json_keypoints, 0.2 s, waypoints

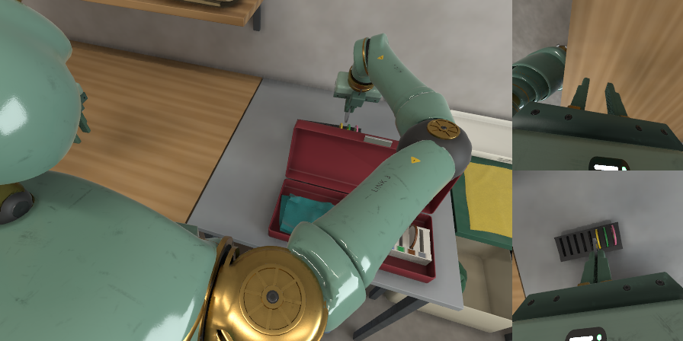R 690 -371 167, 36 -2 -93, -2 -100 1, 3. L 448 309 157, -1 0 -100, 100 -5 -1, 30. Base. Camera 9 -239 686, 61 12 -78, 20 -98 1
{"right": {"points": [647.2, -368.5, 279.5, 690.0, -359.1, 167.2, 689.6, -381.9, 167.5]}, "left": {"points": [449.0, 309.9, 276.9, 473.0, 308.2, 156.7, 422.9, 310.5, 157.1]}, "base": [0.0, 0.0, 0.000]}

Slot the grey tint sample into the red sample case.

{"right": {"points": [607.5, -397.9, 322.8, 644.5, -391.7, 208.3, 643.6, -411.7, 208.7]}, "left": {"points": [448.8, 310.0, 276.9, 472.9, 308.3, 156.7, 422.8, 310.7, 157.1]}, "base": [0.2, 0.2, 0.000]}
